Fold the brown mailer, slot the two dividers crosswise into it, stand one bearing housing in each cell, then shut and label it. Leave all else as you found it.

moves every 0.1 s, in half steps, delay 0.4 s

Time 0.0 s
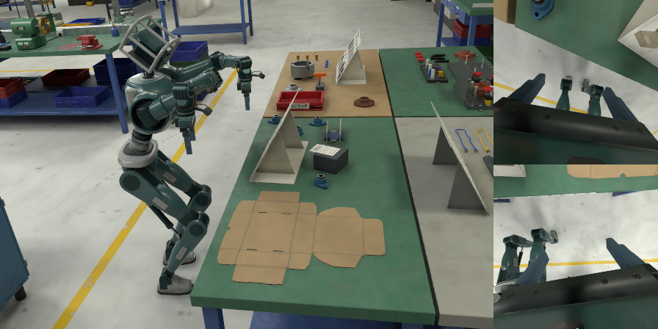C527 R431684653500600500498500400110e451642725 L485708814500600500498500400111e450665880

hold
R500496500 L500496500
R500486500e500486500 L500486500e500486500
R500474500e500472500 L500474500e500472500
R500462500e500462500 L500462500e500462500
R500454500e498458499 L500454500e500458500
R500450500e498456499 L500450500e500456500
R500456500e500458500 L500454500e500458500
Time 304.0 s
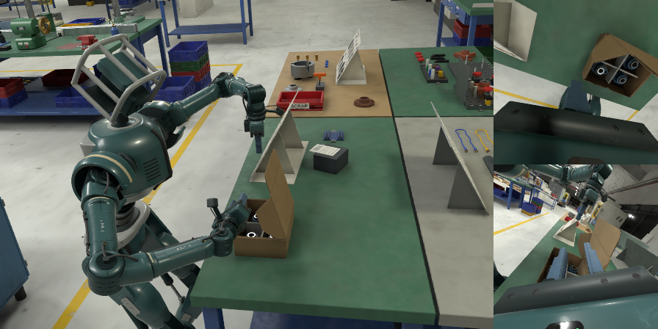C527 R477687559522500597575436483032e398678471 L495685632500600500495500400000e467642701

R504506489502500505490 L505496496496466495506
R504508489502500505500 L503498495497466496500
R506508489500500504500 L505498496497466496500
R505506491500500504500 L505496496497466496500
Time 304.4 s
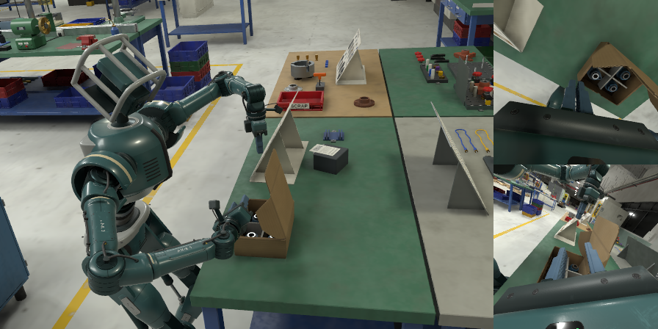C527 R478689557522500597577439482034e398678471 L496685631502600498519498402005e467641702

R502504492502500505496 L504496497496466498505
R503506490502500505500 L505498496495466497500e496490500
R504506489502500505500 L505498496496466495500
R506504489502500505500 L504496497497468496500
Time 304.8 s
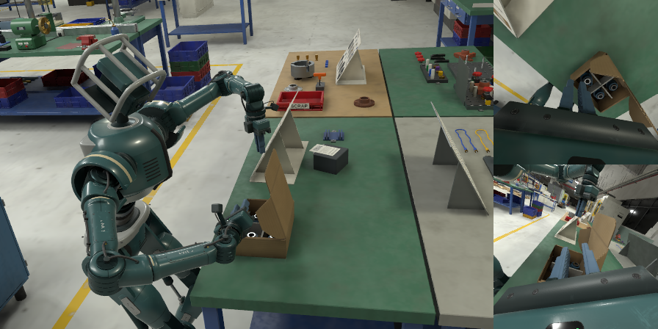C527 R479690554522500597579442482024e399678471 L497684630506600497544495410011e466641702

R506504489502500505496 L504498497497468496505
R503506490502500505500 L506498497497466496500
R503506490502500505500 L505498496496466498500
R507508492502500505500 L504500493492468498500
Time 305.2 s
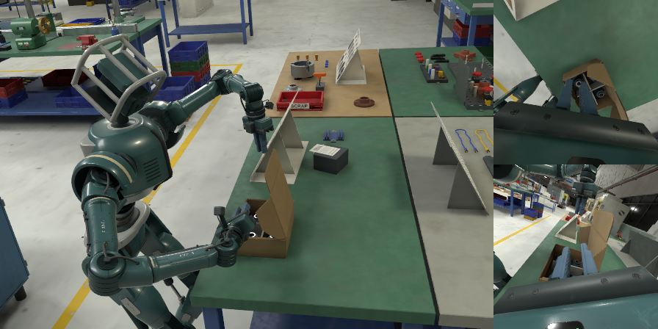C527 R480691552522500597582445481020e399678471 L498684630510599496566491425016e466639702

R509508496502500505496 L504502493490468497500
R511508497501500507500 L503502495489468499500
R513508498501500507500 L502502492489468499503
R512508500501500507500 L503504490489468499500
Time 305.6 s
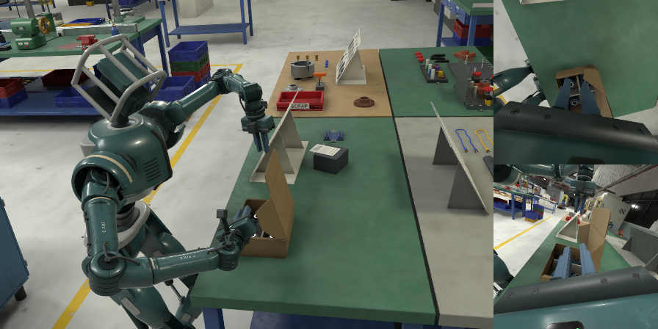C527 R481692550522500597584449481016e399679471 L499683629513599497582488445021e466638701

R512508500502500508497 L504504493489468499500
R514510499502500508506 L504504493489468499500e494496506
R514508499502500508500 L504502493489468499500
R513508498501500507500 L504502493488468498500
